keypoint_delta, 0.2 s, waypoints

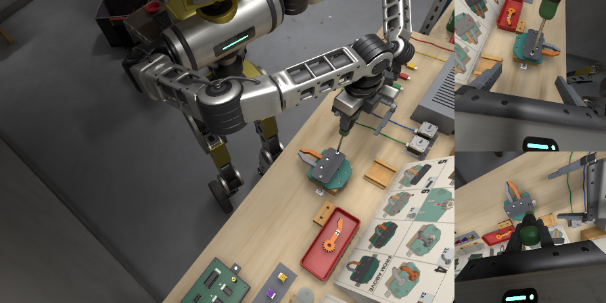R 206 646 431, 1 100 0, 74 -1 68, 29. L 264 762 502, -48 65 -59, -77 0 63, 110. Base. Camera 881, -13 86 49, 99 15 0

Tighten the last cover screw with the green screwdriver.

R501500500529500517469500488 L500500500 B500500500
